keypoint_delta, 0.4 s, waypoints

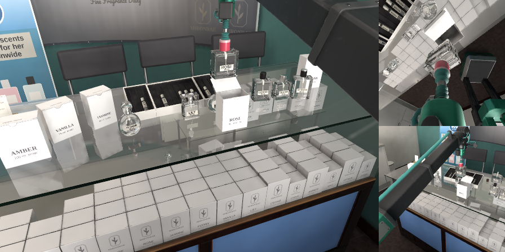R 87 148 692, 0 100 0, 99 0 -16, 0. Camera 1325, -2 50 86, 100 4 0

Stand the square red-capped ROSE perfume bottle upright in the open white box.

R529509509500501499500501500
